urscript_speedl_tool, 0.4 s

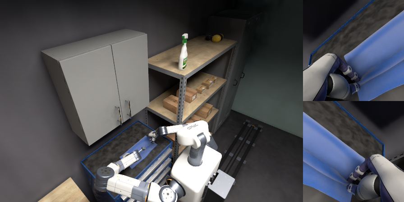R -15 1221 1052, 0 100 0, -75 0 67, 0, tips 15 37 125, 20 53 126, 5 52 126, -13 47 122, -28 50 109. L -203 1221 838, 0 100 0, 75 0 -66, 0, tips 14 -37 125, 21 -53 126, 3 -51 126, -12 -47 122, -28 -49 109. Base. Camera 1252, -1 59 81, 100 2 0

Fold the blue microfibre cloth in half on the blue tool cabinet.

speedl(in_tool([0.001, -0.003, 0.000, 0.00, 0.00, 0.00]), a=5) # right
rq_move(131) # right
set_thumb([-0.012, -0.154, 0.045]) # right
set_index([0.004, 0.115, 0.021]) # right
set_middle([-0.001, 0.082, 0.012]) # right
set_ring([-0.001, 0.071, 0.002]) # right
set_little([-0.003, 0.074, 0.003]) # right
speedl(in_tool([0.000, 0.000, 0.000, 0.00, 0.00, 0.00]), a=5) # left
rq_move(125) # left
set_thumb([-0.012, 0.150, 0.042]) # left
set_index([0.005, -0.125, 0.028]) # left
set_middle([-0.002, -0.095, 0.014]) # left
set_ring([-0.001, -0.068, 0.002]) # left
set_little([-0.002, -0.071, 0.002]) # left
set_base([0.000, 0.000, 0.000])
